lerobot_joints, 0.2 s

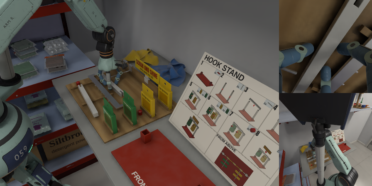R joints -61 44 100 -12 33 -157, 228 454 26, 0 0 -100, -67 -74 0, 42, tips 0 -29 146, 25 14 146, -24 15 146. Torso joints 280. Base. Camera 641 -471 672, -23 78 -58, 97 25 -4
{"j1.pos": -60.6, "j2.pos": 44.1, "j3.pos": 99.9, "j4.pos": -12.4, "j5.pos": 32.9, "j6.pos": -157.1, "grip.pos": 29, "thumb_x.pos": 0.0, "thumb_y.pos": -29.3, "thumb_z.pos": 146.3, "index_x.pos": 24.8, "index_y.pos": 14.2, "index_z.pos": 146.4, "middle_x.pos": -24.4, "middle_y.pos": 14.7, "middle_z.pos": 146.3, "t1.pos": 280.0, "forward.pos": 0.0, "left.pos": 0.0, "turn_left.pos": 0.0}

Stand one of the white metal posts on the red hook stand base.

{"j1.pos": -60.6, "j2.pos": 44.1, "j3.pos": 99.9, "j4.pos": -12.4, "j5.pos": 32.9, "j6.pos": -157.0, "grip.pos": 26, "thumb_x.pos": 0.0, "thumb_y.pos": -24.2, "thumb_z.pos": 146.2, "index_x.pos": 20.9, "index_y.pos": 11.7, "index_z.pos": 146.3, "middle_x.pos": -20.6, "middle_y.pos": 12.2, "middle_z.pos": 146.4, "t1.pos": 280.0, "forward.pos": -0.1, "left.pos": 0.0, "turn_left.pos": 0.0}
